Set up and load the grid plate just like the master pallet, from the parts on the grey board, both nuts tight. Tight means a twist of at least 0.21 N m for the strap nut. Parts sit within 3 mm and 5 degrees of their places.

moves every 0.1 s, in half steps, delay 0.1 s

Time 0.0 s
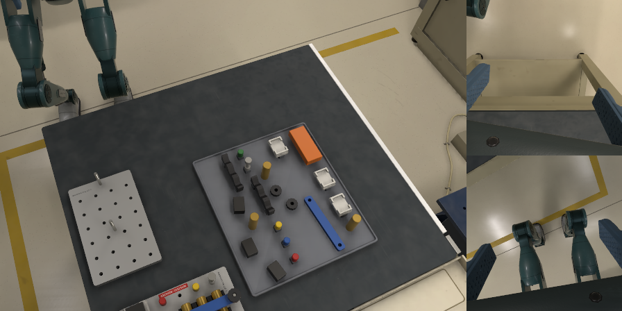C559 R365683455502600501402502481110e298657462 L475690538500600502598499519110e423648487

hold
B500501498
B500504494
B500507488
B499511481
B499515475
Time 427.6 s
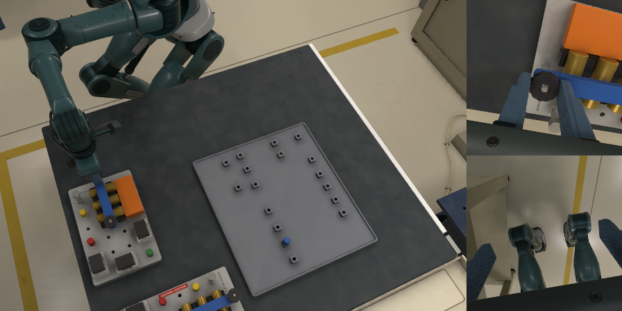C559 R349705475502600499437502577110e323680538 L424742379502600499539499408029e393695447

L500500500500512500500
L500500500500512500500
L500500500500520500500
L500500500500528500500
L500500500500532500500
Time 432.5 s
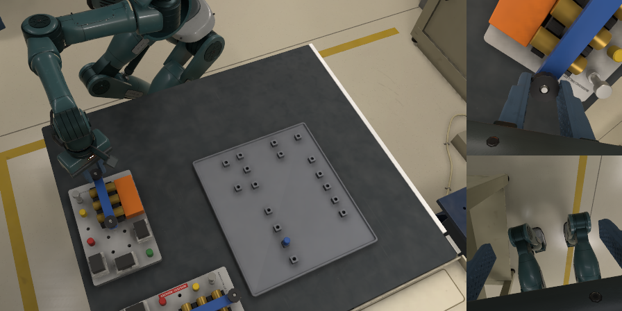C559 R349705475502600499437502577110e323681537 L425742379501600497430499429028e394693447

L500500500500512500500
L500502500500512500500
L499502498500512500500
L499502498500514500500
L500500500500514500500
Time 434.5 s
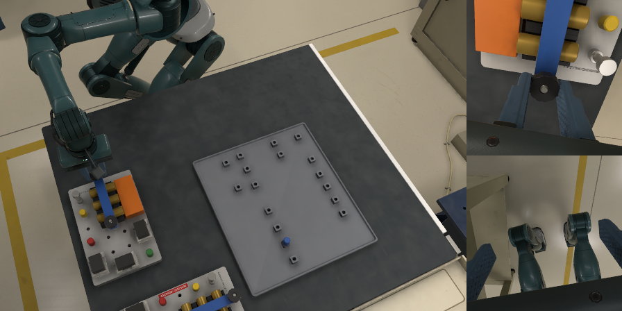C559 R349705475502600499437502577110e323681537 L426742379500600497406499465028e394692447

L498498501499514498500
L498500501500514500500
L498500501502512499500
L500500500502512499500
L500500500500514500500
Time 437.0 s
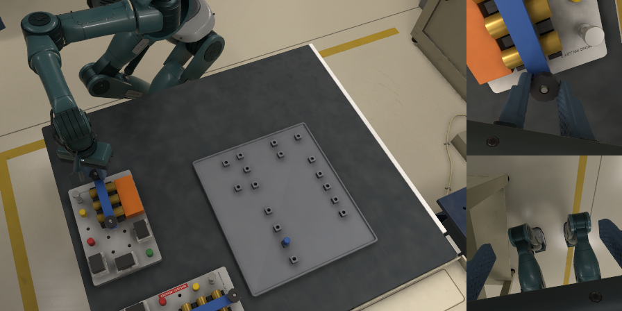C559 R349705475502600499437502577110e323681537 L426742378499600498402499518028e394691447

L498500501500512500500
L499500498500514500500
L499500498499514498500
L499500498499514498500
L500500500500500500500
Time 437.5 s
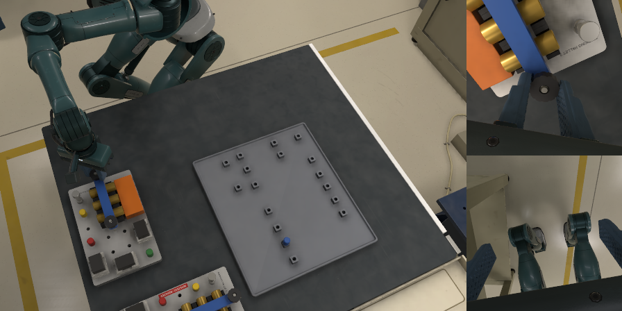C559 R349705475502600499437502577110e323681537 L426742378499600498404500528028e394691447

hold
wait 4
L501500502500502500500
hold
L501500502500504500500
L500500500500506500500
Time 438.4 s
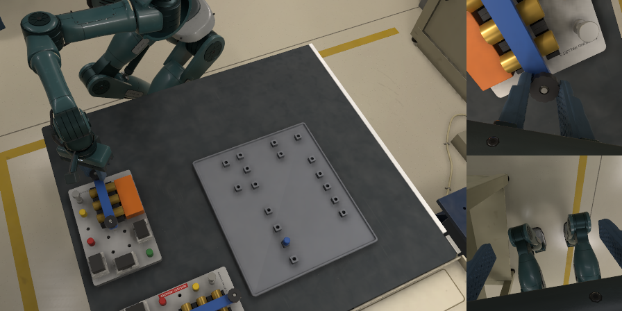C559 R349705475502600499437502577110e323681537 L426742378499600497404500528028e394691447

hold
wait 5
L501500502500504500518
hold
hold
hold
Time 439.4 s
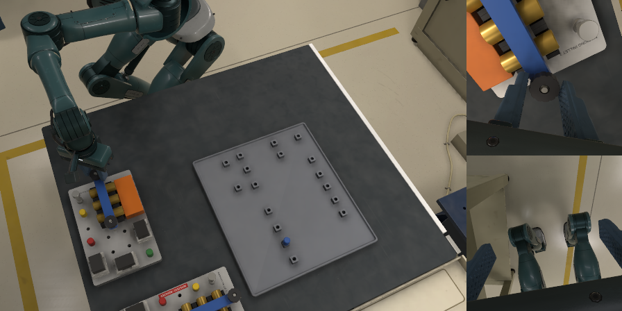C559 R349705475502600499437502577110e323681537 L426742378499600497404500529038e394691447

hold
hold
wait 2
L500492500500500500534
L500484500
L502468499e502476499
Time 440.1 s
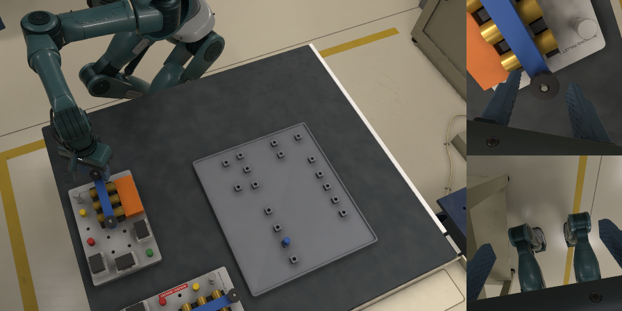C559 R349705475502600499437502577110e323681537 L426740378499600497405500530053e394691447

L503456501
L504450507
L506450513
L513448520
L521452529
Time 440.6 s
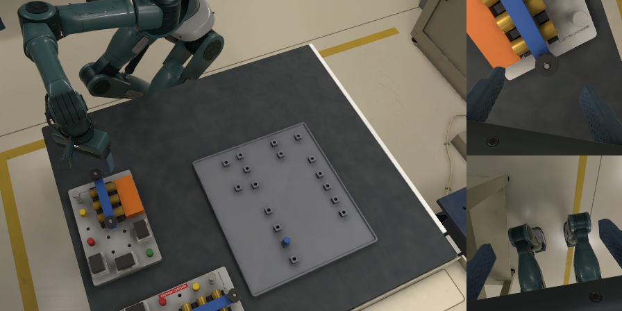C559 R349705475502600499437502577110e323680538 L427728380499600497405500530080e394684448

L521456534
L522458536
L524458535
L524458535
L522462531
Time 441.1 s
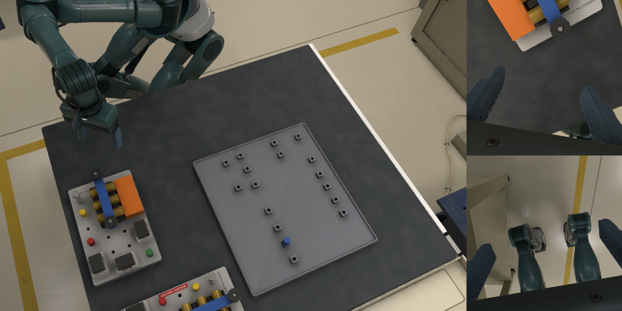C559 R349705475502600499437502577110e323680538 L433716389499600497405500530080e394678453

L521466527
L515476521
L508486514
L504494507
hold
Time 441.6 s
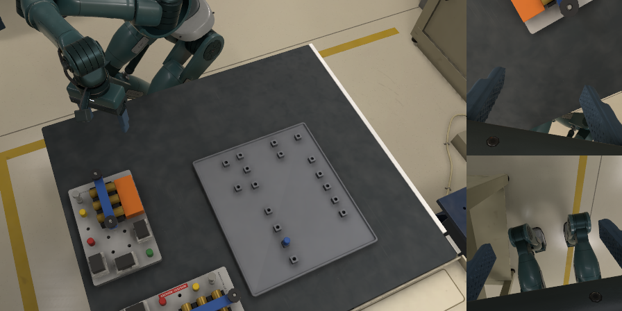C559 R349705475502600499437502577110e323680538 L437709395499600497405500530080e394673456

hold
hold
hold
hold
hold
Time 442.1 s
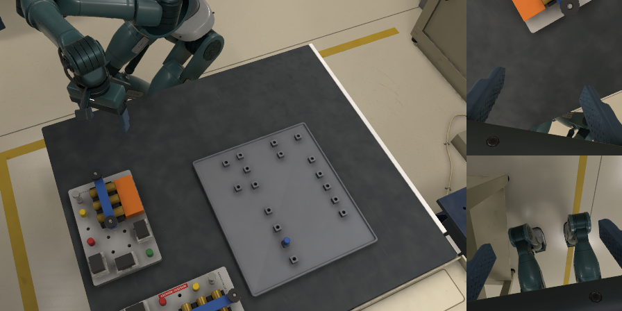C559 R349705475502600499437502577110e323680538 L437709395499600497405500530080e394673456

hold
hold
hold
hold
hold
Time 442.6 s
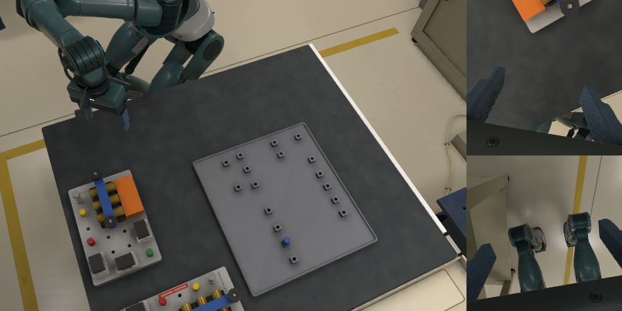C559 R349705475502600499437502577110e323680538 L437709395499600497405500530080e394673456

done
